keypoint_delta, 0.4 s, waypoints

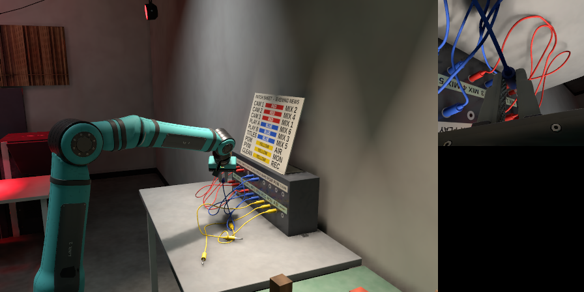R 14 440 1436, 3 83 55, -100 -1 7, 14. Camera 604, 0 20 98, 100 1 0

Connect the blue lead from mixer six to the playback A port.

R476492559561497464596497485
